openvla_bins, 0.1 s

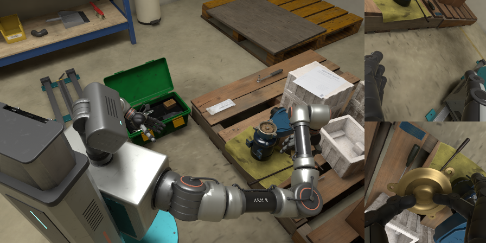R 516 135 1226, 4 69 72, -91 -27 31, 23, tips 0 -23 130, 23 78 145, 0 18 131, -23 78 145. L -126 60 1417, 80 60 8, -17 35 -92, 126, tips 0 76 145, 23 -74 147, 0 -74 147, -23 -74 147. Base. Camera 1399, -4 -69 -72

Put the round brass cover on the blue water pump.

120 116 139 129 134 134 18 128 128 128 128 128 128 128 128 128 128 128 128 128 128 128 128 128 128 255 128 128 128 128 128 128 128 128 128 128 128 128 128 128 128
